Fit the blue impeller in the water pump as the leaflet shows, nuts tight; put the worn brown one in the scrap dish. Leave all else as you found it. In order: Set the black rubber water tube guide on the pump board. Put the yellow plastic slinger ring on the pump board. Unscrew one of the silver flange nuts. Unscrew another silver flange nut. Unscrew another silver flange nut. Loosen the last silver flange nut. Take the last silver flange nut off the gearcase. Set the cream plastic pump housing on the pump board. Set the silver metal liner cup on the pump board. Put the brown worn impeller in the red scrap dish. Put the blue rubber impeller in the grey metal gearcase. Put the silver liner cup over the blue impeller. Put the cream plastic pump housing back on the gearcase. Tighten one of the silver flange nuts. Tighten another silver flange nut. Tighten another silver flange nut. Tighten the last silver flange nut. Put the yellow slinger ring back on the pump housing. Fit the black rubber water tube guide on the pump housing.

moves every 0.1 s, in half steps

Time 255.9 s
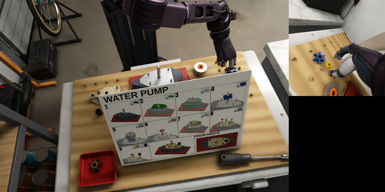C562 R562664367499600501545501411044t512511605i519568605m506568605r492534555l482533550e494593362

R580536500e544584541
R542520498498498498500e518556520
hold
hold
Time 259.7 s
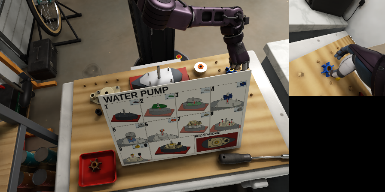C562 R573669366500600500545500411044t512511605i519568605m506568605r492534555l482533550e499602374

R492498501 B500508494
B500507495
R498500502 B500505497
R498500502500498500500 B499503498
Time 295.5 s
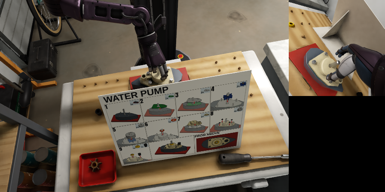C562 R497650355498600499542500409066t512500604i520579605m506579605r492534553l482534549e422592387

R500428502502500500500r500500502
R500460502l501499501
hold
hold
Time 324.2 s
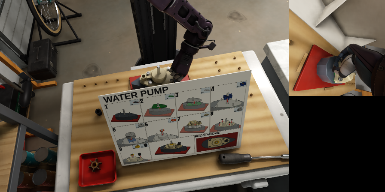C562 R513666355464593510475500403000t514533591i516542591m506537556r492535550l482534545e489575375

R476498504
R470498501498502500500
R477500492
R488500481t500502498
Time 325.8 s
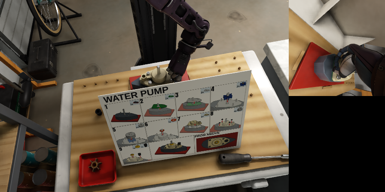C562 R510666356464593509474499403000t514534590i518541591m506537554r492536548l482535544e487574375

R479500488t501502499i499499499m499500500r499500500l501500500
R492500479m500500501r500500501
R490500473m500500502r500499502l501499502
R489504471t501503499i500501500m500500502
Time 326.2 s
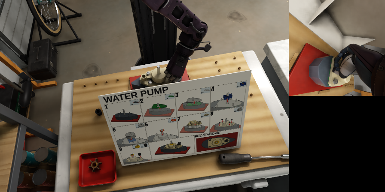C562 R509665352463593509475499403000t513532590i517541590m506537555r492535549l482534545e484574375

R494506472m500500502
R495506470r500500501l500500501
R499506466
R510506481t502506499i500498500
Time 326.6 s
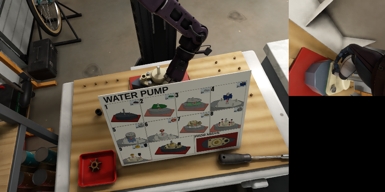C562 R509665349463593509474500403000t511527591i517541590m505537557r492535551l482534546e483575374

R526508504t503509498i500497499e528508504
R532508525i500497498m500500499r500500499l500500499e535502507
R524500546t502506498m500500498r500501498e527494508
R502496548t502506498i501496498l500500498e504490504
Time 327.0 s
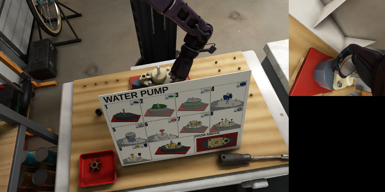C562 R513666353463593510474500403000t513533590i516541591m506537556r492535549l482534545e488576375

R479496532m500500498r500500498e490490501
R471500509m500500498r500501498l500501498
R477500490t501502499i499499499r500500499l500501499
R488500481m500500501r500500501l500500501
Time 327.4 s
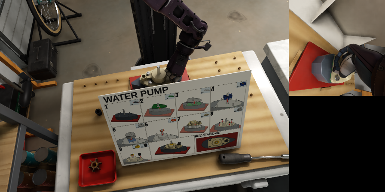C562 R509666355464593509475500403000t513533591i517541591m506537554r492536548l482535543e486574375

R492500475i499500499m500500502r500499502
R488502475t501502498m500500503l501499502
R488502475r500499502
R490502473i500501500
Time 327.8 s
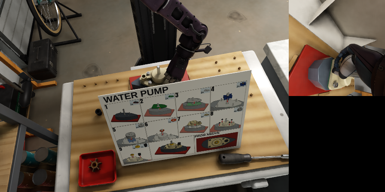C562 R509666351464593510475500403000t514530590i517538590m506537556r492535550l482534545e484575374

R491502467t501504499l500500501
R504500472
R524502494i500501500
R534504519t502512495i501497498
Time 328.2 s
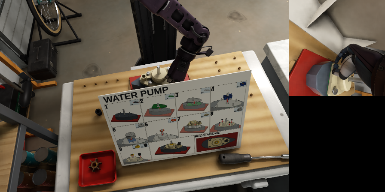C562 R511666349464593509474500403000t513531590i517541590m506537557r492534551l482534546e485576374

R528502540t502510496m500500498r499501498l500501498
R514498545e517490507
R503496534i499497499m500500498
R502498518t501505498m500500498r500501498l500501498
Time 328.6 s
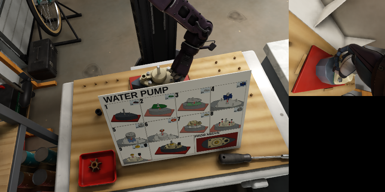C562 R513666355464593509474500403000t514534590i519541590m506537555r491535549l482535544e489575375

R501500506i498497499m500501498
Rt501502500i498499500m500500499l500500499
Rt501502499m500500501r500499501l501499501
Ri500499499m500499503r500499502l501499502
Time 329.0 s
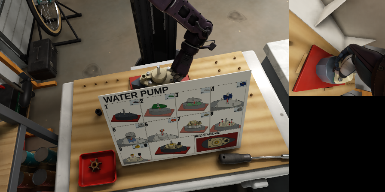C562 R513666355463593510474500403000t513533590i516542591m506537554r491535548l482535543e489575375

R498498504l501499502
R484498505m500500502r500500502l500499502
R470500505t501502499
R472500496m500500501l500500501
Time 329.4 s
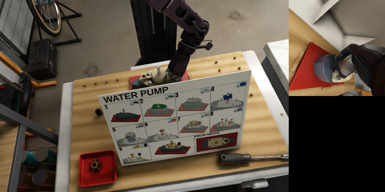C562 R510666356464593509474500403000t514533590i516542591m506537556r492535550l482534546e487574375

R483500485i501499499
R488500477500502500500
R488502473
R490504473
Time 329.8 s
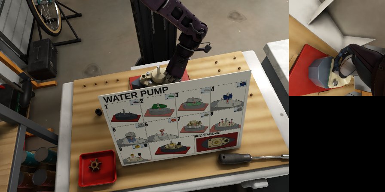C562 R509665352464593510474500403000t514532590i517540589m506537557r492535551l482534546e484574374

R492504475
R494506472t501503499
R500506474t501505499i500498500
R517508488t502509497i500497499
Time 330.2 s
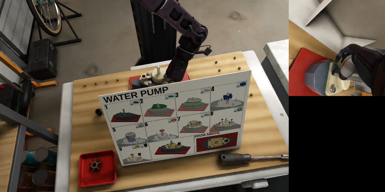C562 R509665349464593510474500404000t511525592i517540590m506537557r492535551l482534546e483575374

R533508507m500500499r500500499l500500499e533506505
R529508534t504512496i500498499e535498509
R513502555t502507497m500501498r500500498
R486498549t502507497r500501498l500501498
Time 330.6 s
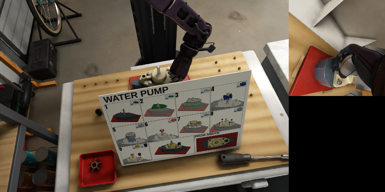C562 R512666355464593510474500404000t513533590i517541591m506537555r492535549l482534545e488575375

R472496525m500500498
R474498496t501503499i499499500m500500499
R486500481m500500501r500500501l501500501
R492502475i500500499m500500502r500499502l501499502
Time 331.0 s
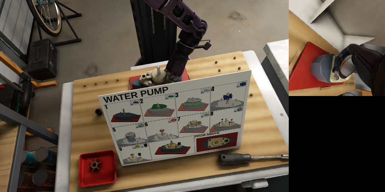C562 R509665355464593509474500403000t513532590i516539591m506537555r492536549l482535544e485574375

R491504471
R491504467t501504498i500502499m500500502
R493506470
R496506472t501503499
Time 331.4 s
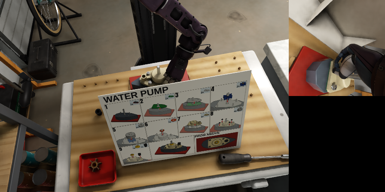C562 R508665350464593510474500403000t512530590i517541590m506537557r492535550l482534545e484574374

R502506478t502505499i501498500r500500501l500500501
R517506492t503508498i501497499m500500499r499500500l500501500
R531508511t503510497r500500499
R531506531t503508497l500500499e533500507
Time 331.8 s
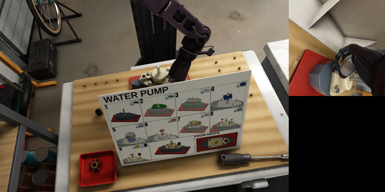C562 R512666350464593510473500404000t513533590i518541590m506537556r491535550l482535545e486576374

R518498545t502507498i499497499m500500498r500501498l500500498
R505496538t502506498i499497498m500500498
R502498522m500500498r500501498
R501500508t501503499i500498499m500501498l500501499
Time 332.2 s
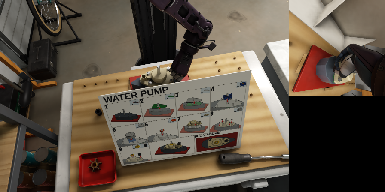C562 R513666355464593510474500404000t513534590i516542591m506537554r492536548l482534544e489575375

Rt502502499i501499499m499500500r500499500l501500500
Rm500500502r500499502l501500501
Rm500499503l501499502
Rr500500502
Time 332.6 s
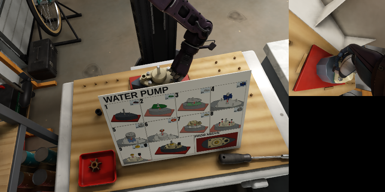C562 R513666355464593510474500404000t514533590i517542591m506537556r492535550l482534545e489575375

R505490506500492500500r500500501
R509476511500480500500m500500501l500500501
R512472519500470500500
R510480525498464502500
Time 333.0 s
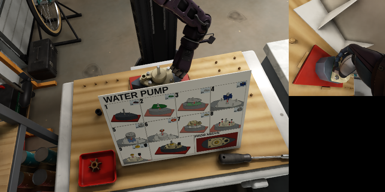C562 R515662357463593505487500401000t514533590i517542591m506537557r492535550l482534546e488572376

R509492529498460502500t501502498
R506496528498458502500
R502498526500458500500i500499499
R498498522500458500500t501501499
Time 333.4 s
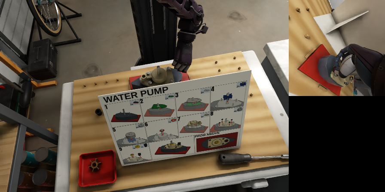C562 R515661362462592493515499401000t514533590i517542591m506537557r492535550l482534546e487569377

R494498521498458500500
R492498519498458502500
R489500517498458502500
R487498515500458500500e451502492
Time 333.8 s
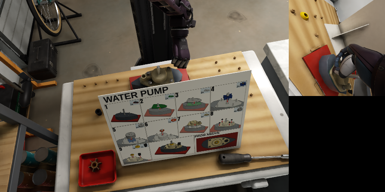C562 R514661365465592482543498410000t514533590i517542590m506537557r492535550l482534546e482567377

R485498511500458500500e435512488
R481498512498458500500t501502499e423520487
R481500510498458502500e417526489
R481498510498460500500e407530494
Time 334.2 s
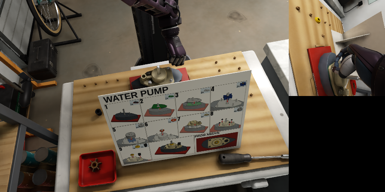C562 R510661366471592472566498425000t514533590i517542590m506537557r492535550l482534546e468570375

R481498508500460500500e400532501
R477498508498458500500e394532507
R477498508498458500500e393534515
R475498508498458502500e392532523
